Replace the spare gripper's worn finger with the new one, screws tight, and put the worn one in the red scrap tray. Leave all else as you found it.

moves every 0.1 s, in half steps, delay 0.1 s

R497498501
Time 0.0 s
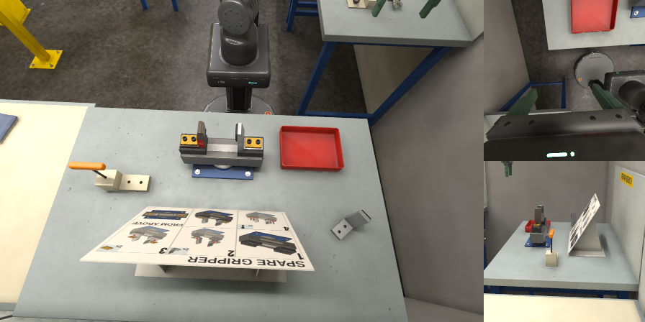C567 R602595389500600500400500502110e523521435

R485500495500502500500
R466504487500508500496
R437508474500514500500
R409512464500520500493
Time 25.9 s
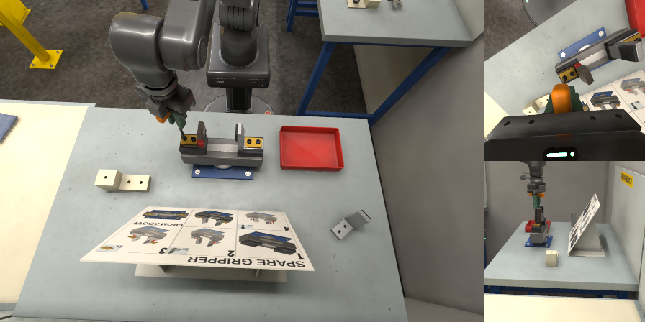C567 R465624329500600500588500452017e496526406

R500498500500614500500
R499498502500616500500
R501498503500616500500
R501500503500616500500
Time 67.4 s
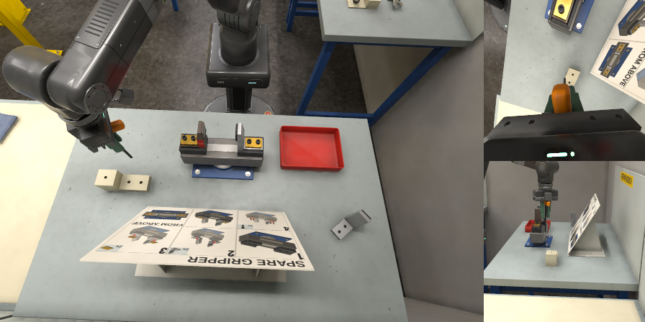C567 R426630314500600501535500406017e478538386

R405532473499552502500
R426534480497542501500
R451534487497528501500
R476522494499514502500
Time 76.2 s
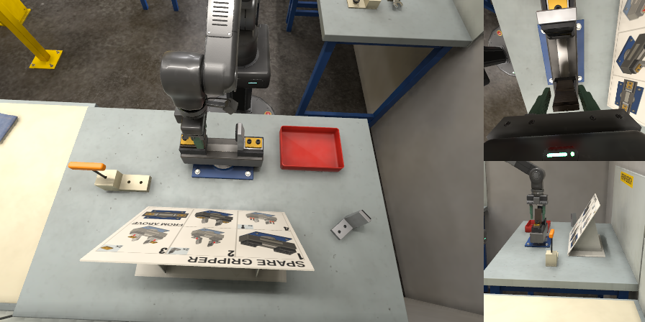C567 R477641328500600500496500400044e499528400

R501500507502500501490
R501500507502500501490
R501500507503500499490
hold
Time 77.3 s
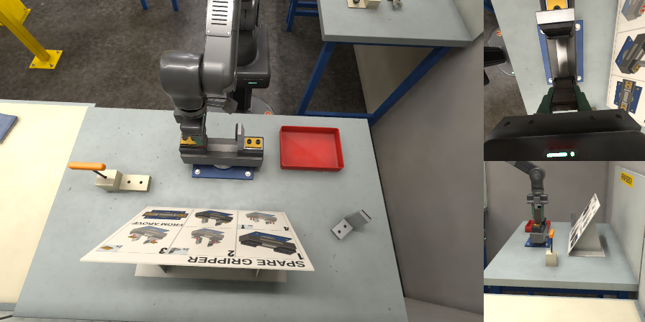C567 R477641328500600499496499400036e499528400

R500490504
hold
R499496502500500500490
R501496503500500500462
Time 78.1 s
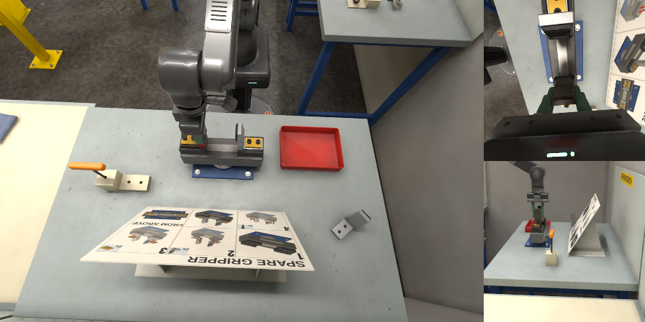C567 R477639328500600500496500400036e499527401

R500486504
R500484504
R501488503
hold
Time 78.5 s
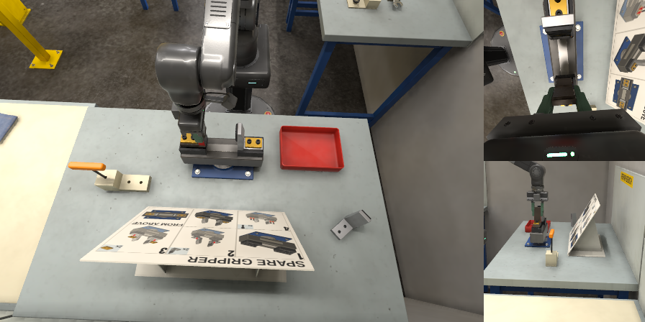C567 R477637328500600501496501400036e499527402

hold
R501478503
R501454503
R501424503
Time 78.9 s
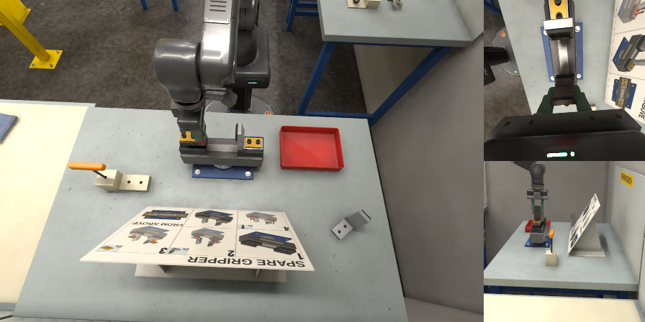C567 R477633328500600500496501400036e500527403

R501406503
R514406504
R531420503
R562446503
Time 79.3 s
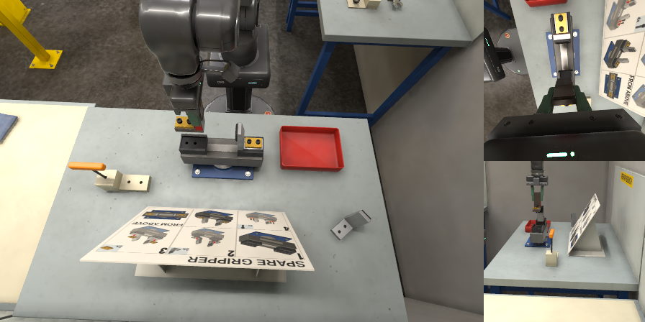C567 R479615329500600500496500400036e501524411

R586472508
R604488513498500499500
R612494515
R611498512499500497500
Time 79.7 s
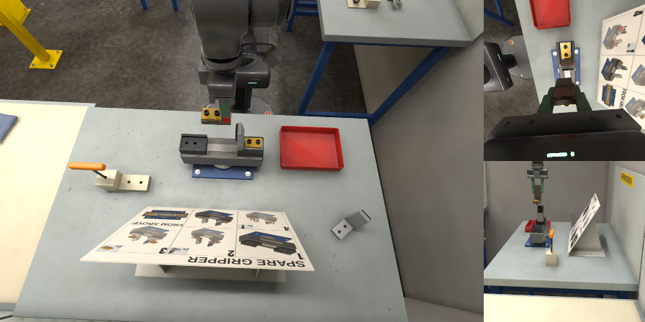C567 R499609330500600500496500400036e505522417

R610500509
R610502509
R611502510
R611504510499500497500
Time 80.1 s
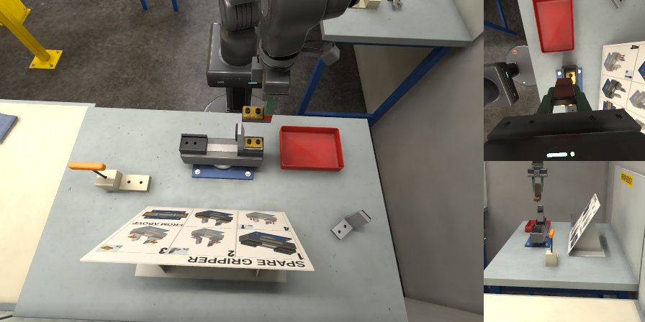C567 R523610332501600500496500400036e510522419

R611504510
R612502508
R610502508501500498500
R608504509
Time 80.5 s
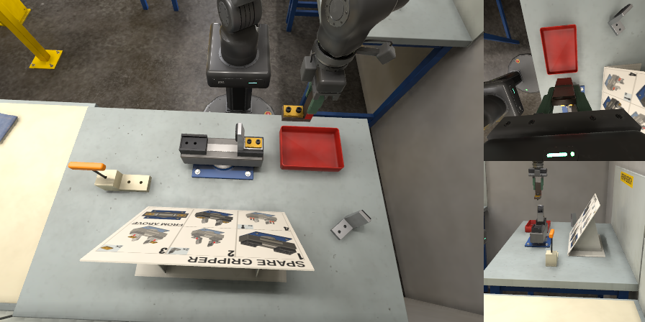C567 R548611333502600499496499400036e517523417

R600510507499500497500
R576530505499500497500
R550556507
R522584505
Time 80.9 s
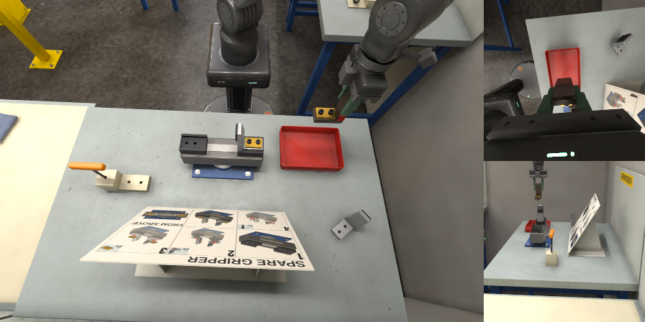C567 R568616335503600499496499400036e525525413

R503602503
R496608500
R498602499
R500586500
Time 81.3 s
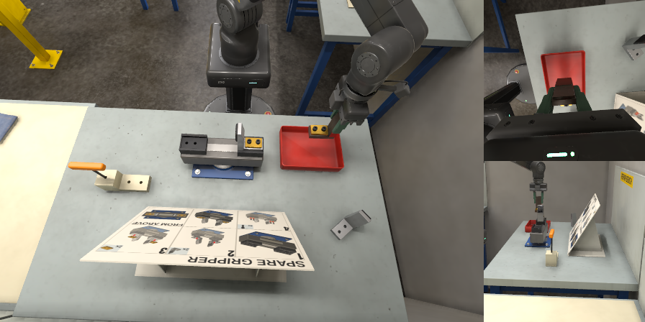C567 R570639335503600499496500400036e532529406

R499566502
R497538503
R497516503
hold
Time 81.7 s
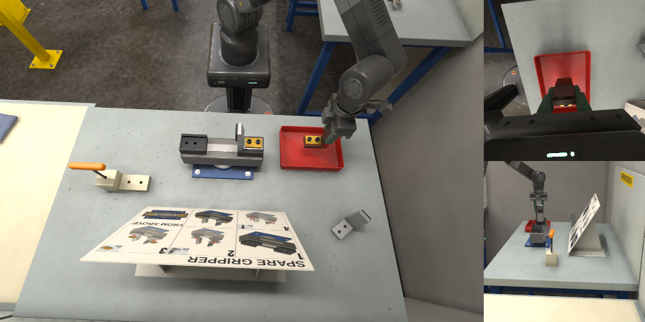C567 R570652335503600499496500400036e537534400

hold
hold
R497496503
R497500503
R497514503
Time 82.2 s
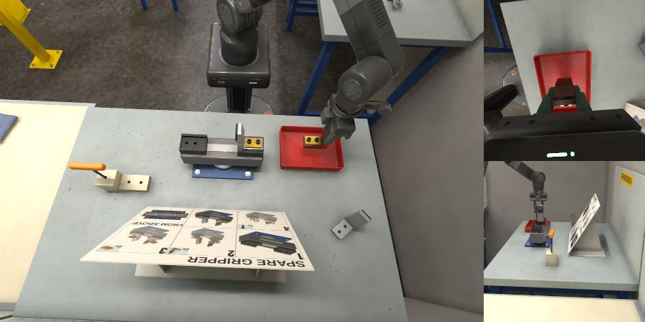C567 R570652335503600499496500400036e537534399

R497530501
R499544502501500503500
R499550502
R499540502
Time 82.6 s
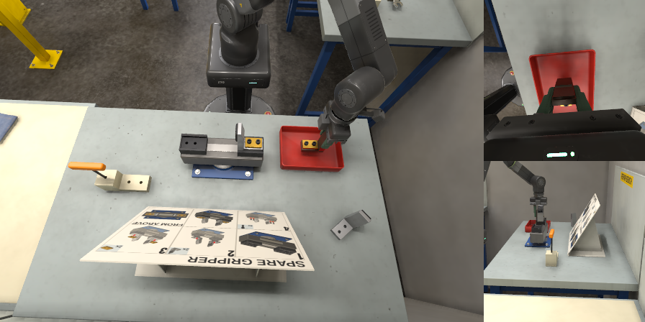C567 R570661335502600500496500400036e540537396

R497526503
R498514504
R499506502
R499506502
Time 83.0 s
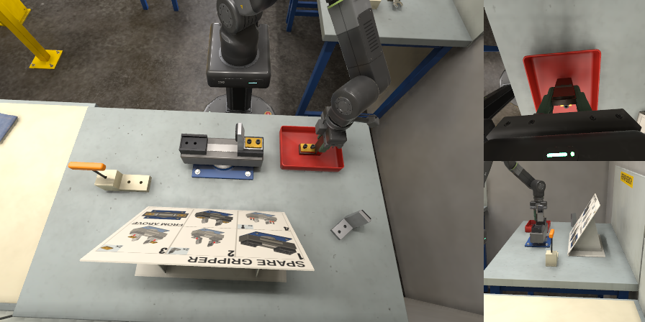C567 R570666335501600500496500400036e543540393

hold
hold
R497506501500500496524
hold
hold
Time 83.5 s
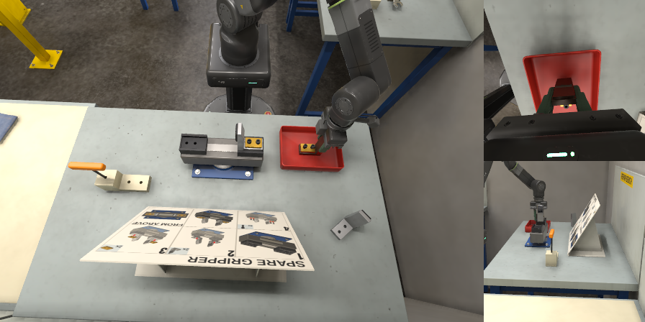C567 R570666335501600500496500400036e543540393

hold
hold
hold
R499498502500500500500
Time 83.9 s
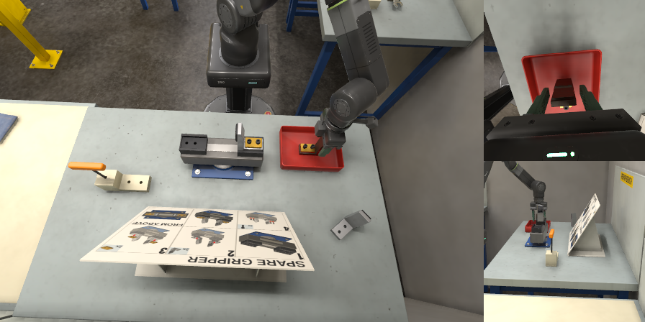C567 R570667335502600500496500400060e543540392

hold
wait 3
R497498503
R495498502
R495498502
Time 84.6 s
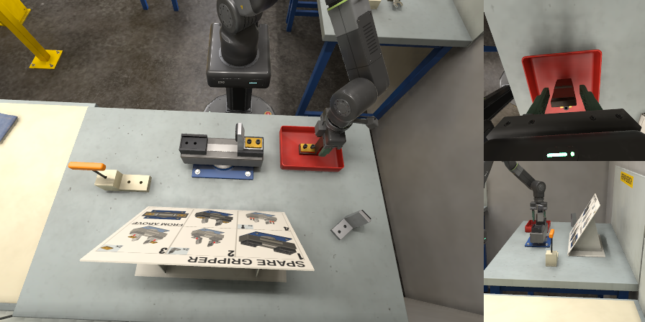C567 R570667335502600500496500400060e543540392

hold
hold
R499478502
R499454502
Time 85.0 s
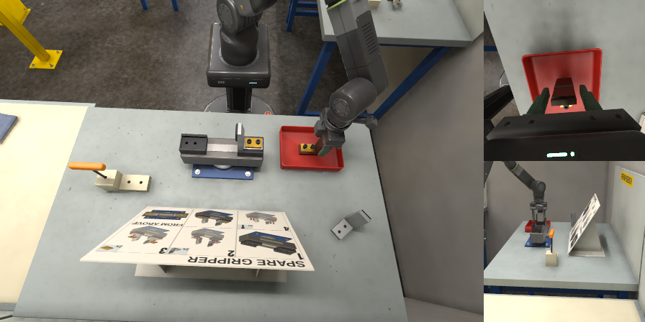C567 R570667335502600500496500400060e543540392

R497424503
R496404500
R500406489499496502500
R507422475499490502505
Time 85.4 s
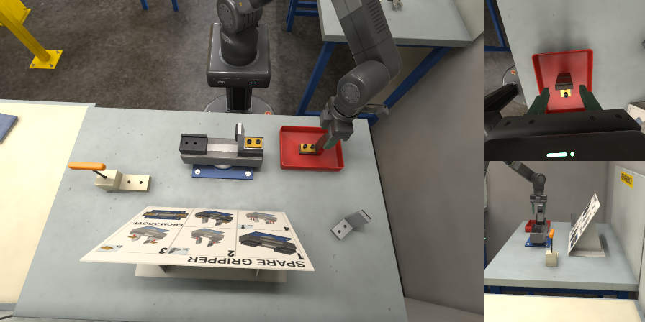C567 R570652335502600500496500400060e537534399

R514452449498482504500
R520480426498474505503
R529504406497468507500
R533518392495464506500
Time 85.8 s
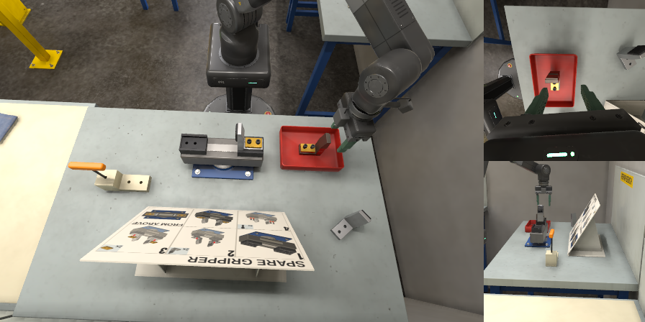C567 R573640324500600499509499400065e538536397

R531524387495464506500
R529522386496464509500
R526522387496462509500
R526524393497462507503
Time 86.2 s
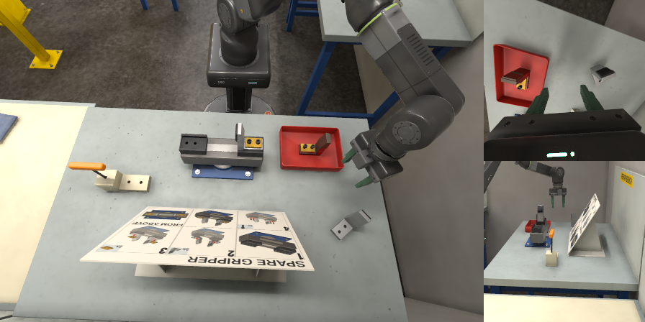C567 R580645299494600496536498407063e548551380

R524520408497468507500
R520514426497474507500
R512508453498484504500
R503504477497492501500
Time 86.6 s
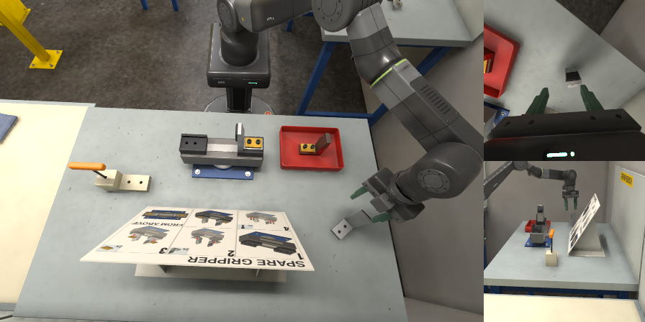C567 R585649278489599493558500419064e555572365

hold
hold
hold
hold
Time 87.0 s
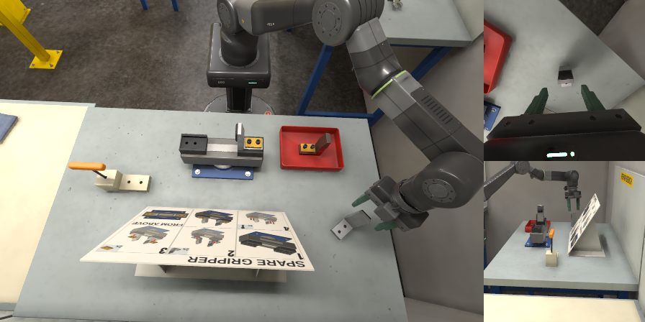C567 R586650275489599491561500421066e556575364

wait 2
R500512500500500500503
R503530499500500500493
R503552497
R501564498500498500487
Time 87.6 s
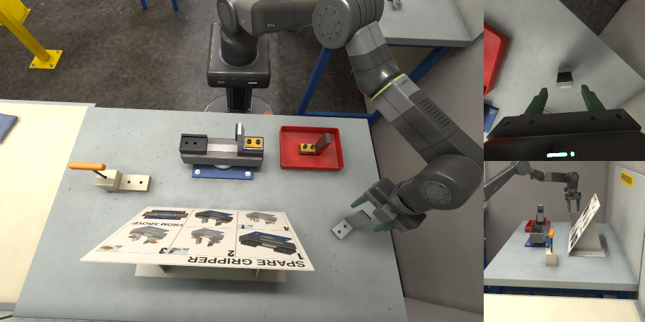C567 R586654275489599491561500421069e556577363

R499564502
R498550504
R498532504
R497514501
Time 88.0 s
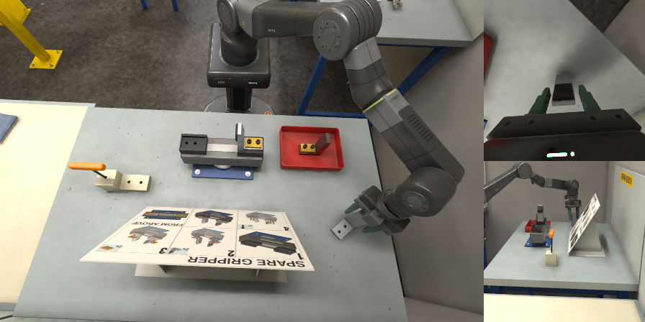C567 R587667274488599492562500421056e558582361

R497504501
hold
R499500502500500500460
R499498502500500500460
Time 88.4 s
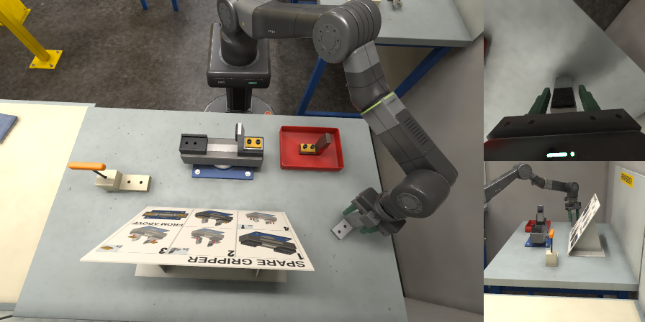C567 R587670274489599491562500421056e558583360

R499498502500500500460
hold
R497498501500500500461
hold
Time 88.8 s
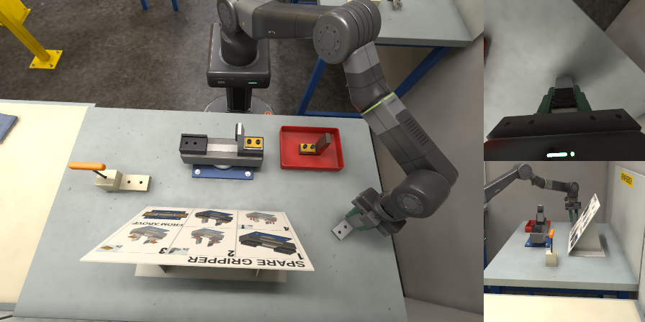C567 R587670274489599491562500421036e558584360

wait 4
R497476503
R497450503
R497414501
R492392503499502497500
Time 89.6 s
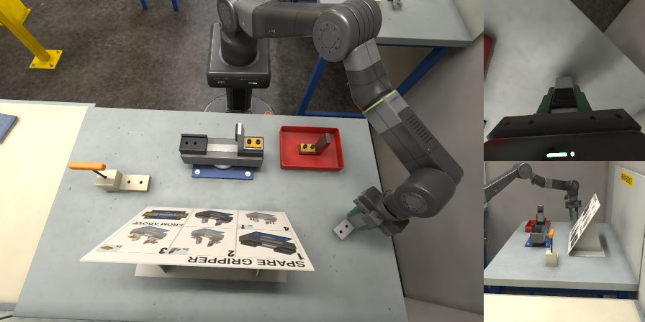C567 R587665274488599492561501421036e558582361

R477394512501504498500
R459408519500508500500
R438426531500512500500
R419438545500514500500
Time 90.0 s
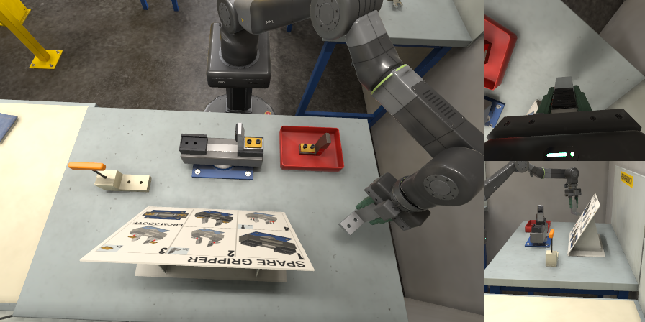C567 R582644276489599492559500419036e553570365

R405446552500516500500
R398452553500518500500
R396454552502518501500
R398454551502518501500
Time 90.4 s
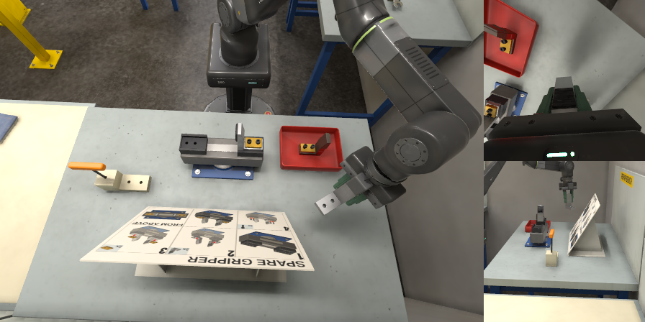C567 R562632286489599493548499413036e540551375

R398454551500518500500
R396452552500518500500
R397452550502518501500
R398454547502518501500
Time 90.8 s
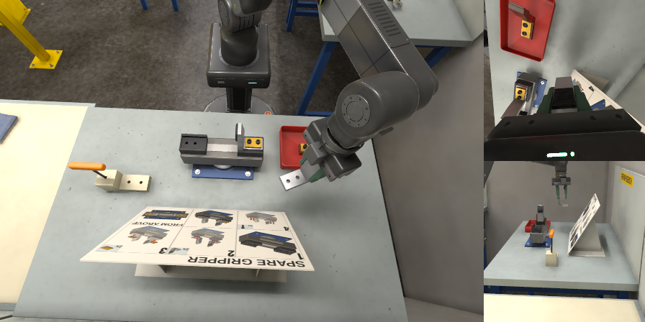C567 R540622297488599495536499407036e527537387

R399456545500518500500
R398456547499518502500
R398454547501518503500
R400454547502518501500
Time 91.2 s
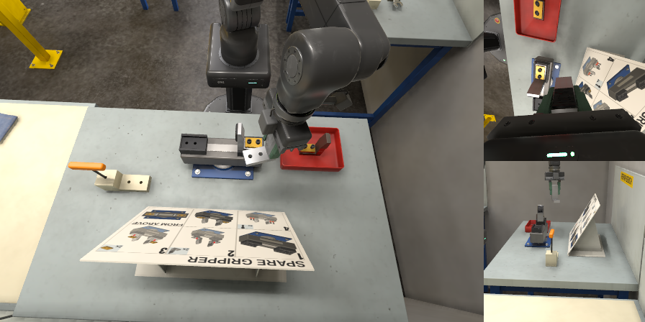C567 R518613308487599496523499403036e516529398

R399454549500518500500
R398454551499518502500
R401456550501518503500
R409464547501518503500
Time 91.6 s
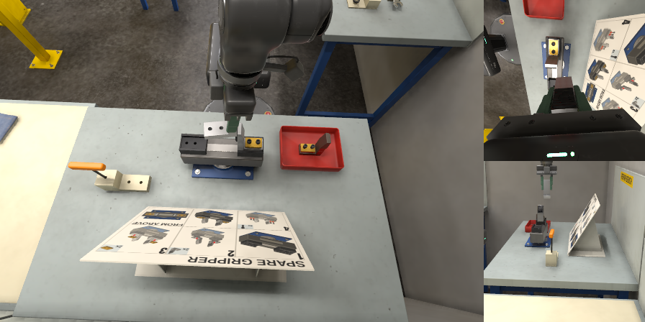C567 R495603319487599498509500400036e507524410

R426488539501516503500
R442518527499510502500
R462556516500506500500
R479586508
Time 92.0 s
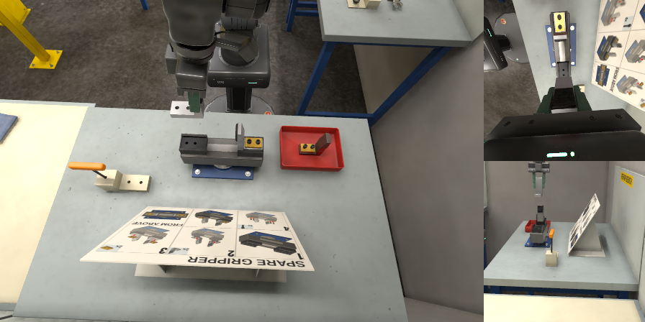C567 R479601327486599500498500400036e503523415

R490602502
R497606501499500502500
R499594502
R501576503
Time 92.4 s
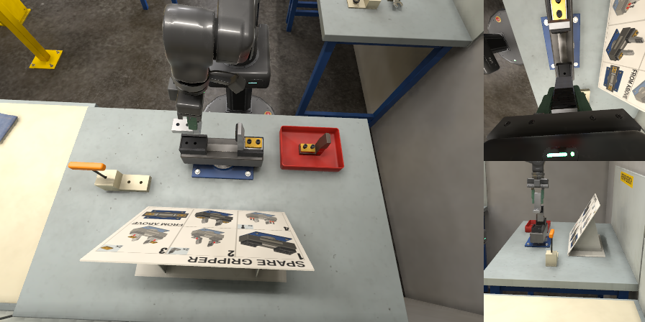C567 R475623328486599501496500400036e502525409

R501548503
R501522503
hold
R501498503
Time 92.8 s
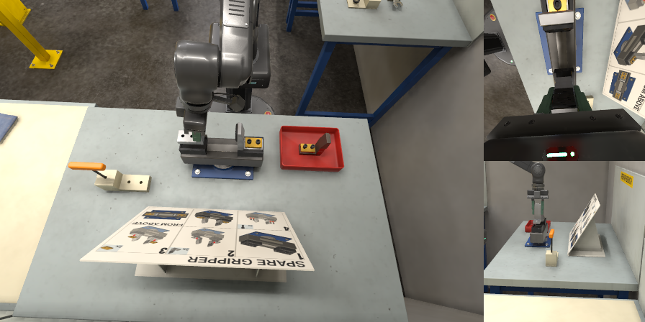C567 R475635328486599500496500400036e502527403

hold
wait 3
R503498503
hold
hold
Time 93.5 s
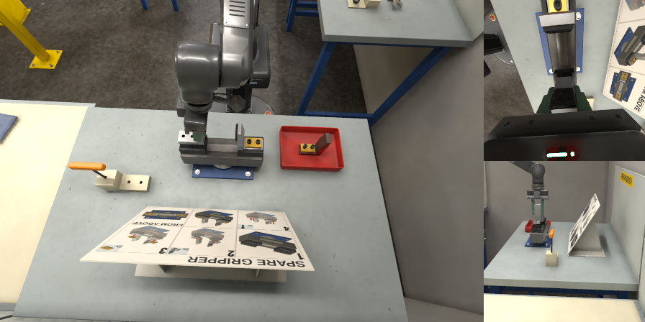C567 R476636328486599500496500400036e502527403

hold
R504508500
R509520500501500498500
R509522500
R504516502
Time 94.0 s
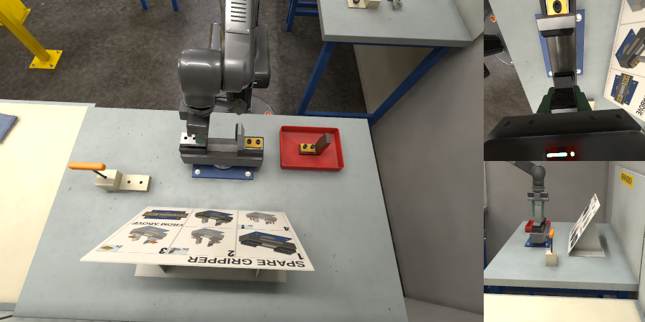C567 R477639328487599501496500400036e502527401

R501510503
R501506503
R497502503
R492500503
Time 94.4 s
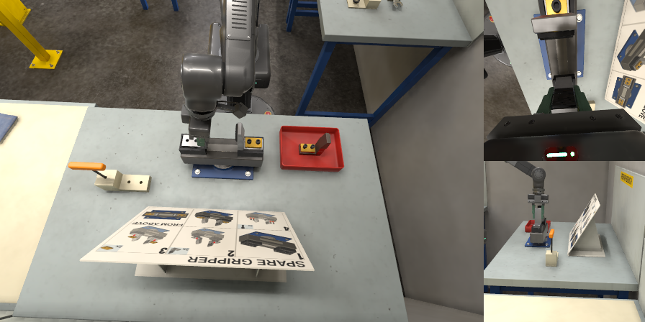C567 R477641328487599501496500400036e502528399

R492502503
R498502504
hold
R503502503
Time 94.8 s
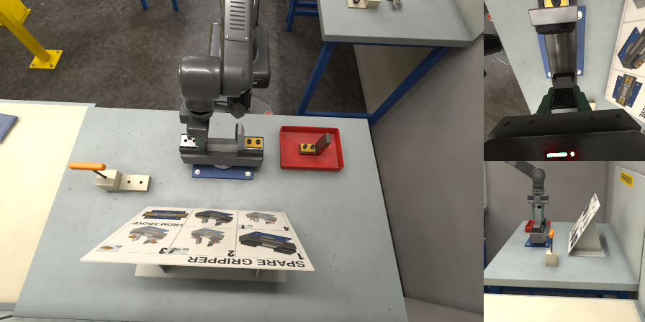C567 R476642328486599500496500400036e502528399

hold
hold
R501504503501500498520
hold
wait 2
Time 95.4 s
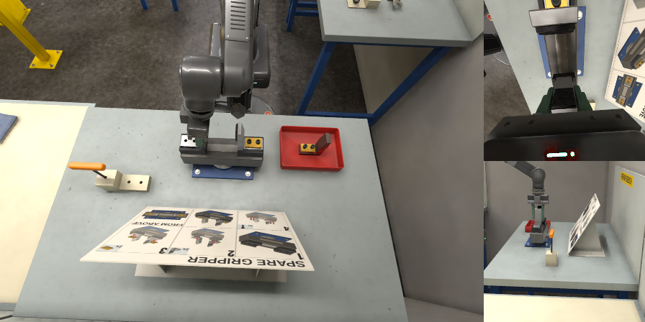C567 R476642328486599501496500400049e502528399

R501498503
hold
hold
hold
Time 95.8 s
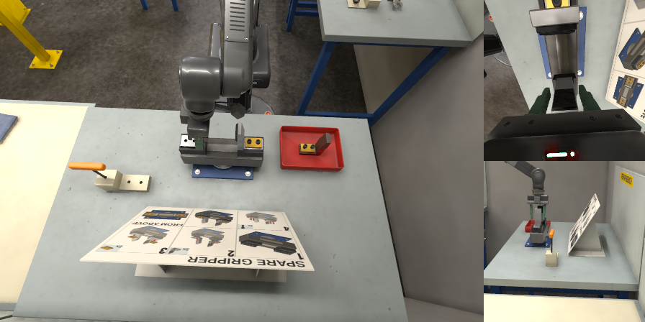C567 R476642328487599501496500400056e502528399

R501482503
R501460503
R501430503
R502410505
R508408506
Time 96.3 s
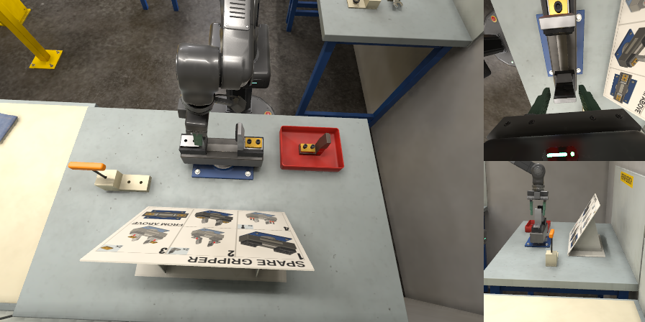C567 R476634328487599501496500400056e502526404

R522420505
R546446505501500498500
R569472507
R591496508500500496500
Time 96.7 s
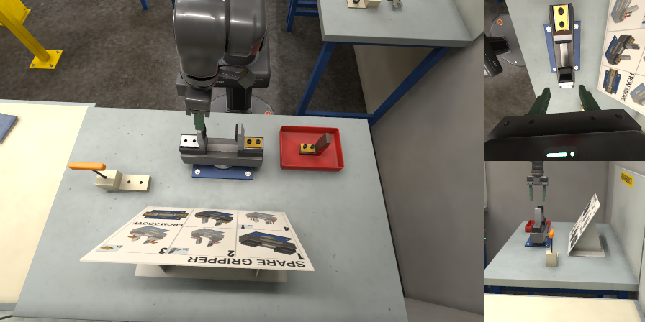C567 R482617329487599501496500400056e504523413

R605510510501500494500
R610518509501500494500
R611520510499500493500
R611522510499500493500
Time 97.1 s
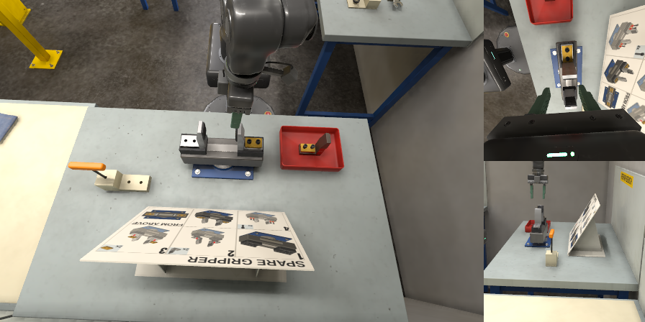C567 R504618330490600501496500400056e509523415

R611522510501502494500
R613520511501500494500
R613518511499500493500
R612518513499500493500
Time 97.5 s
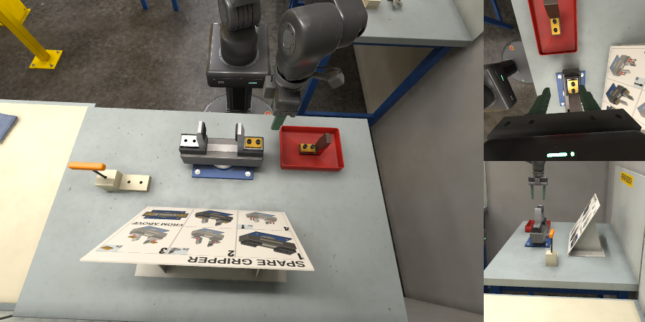C567 R529623332494600501496500400056e515524413

R608524513499500493500
R597536513501500494500
R581548510501500494500
R556566507
